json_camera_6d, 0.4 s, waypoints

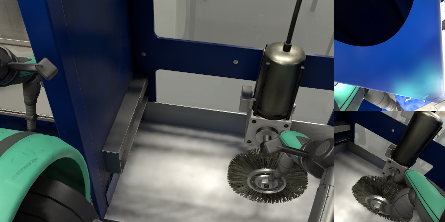R 232 120 815, -24 61 75, 13 -75 65, 25, tips 15 18 125, 21 58 126, 5 58 125, -12 57 121, -27 55 109. L -246 -14 745, 0 71 70, -19 69 -70, 96, tips 15 12 123, 21 -106 124, 4 -106 125, -13 -107 122, -28 -104 102. Camera 850, 0 -71 -70
{"right": {"position": [0.232, 0.120, 0.815], "rotation": [-0.963, -0.252, -0.099, 0.129, -0.749, 0.650], "gripper": 0.025, "thumb": [0.015, 0.018, 0.125], "index": [0.021, 0.058, 0.126], "middle": [0.005, 0.058, 0.125], "ring": [-0.012, 0.057, 0.121], "little": [-0.027, 0.055, 0.109]}, "left": {"position": [-0.246, -0.014, 0.745], "rotation": [0.981, 0.137, -0.139, -0.195, 0.691, -0.696], "gripper": 0.096, "thumb": [0.015, 0.012, 0.123], "index": [0.021, -0.106, 0.124], "middle": [0.004, -0.106, 0.125], "ring": [-0.013, -0.107, 0.122], "little": [-0.028, -0.104, 0.102]}}

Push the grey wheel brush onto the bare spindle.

{"right": {"position": [0.229, 0.125, 0.808], "rotation": [-0.963, -0.249, -0.105, 0.124, -0.753, 0.646], "gripper": 0.010, "thumb": [0.015, 0.056, 0.113], "index": [0.020, 0.038, 0.117], "middle": [0.005, 0.052, 0.123], "ring": [-0.012, 0.053, 0.120], "little": [-0.027, 0.055, 0.109]}, "left": {"position": [-0.246, -0.014, 0.745], "rotation": [0.981, 0.137, -0.141, -0.196, 0.691, -0.696], "gripper": 0.096, "thumb": [0.015, 0.012, 0.123], "index": [0.021, -0.106, 0.124], "middle": [0.004, -0.106, 0.125], "ring": [-0.013, -0.107, 0.122], "little": [-0.028, -0.104, 0.102]}}
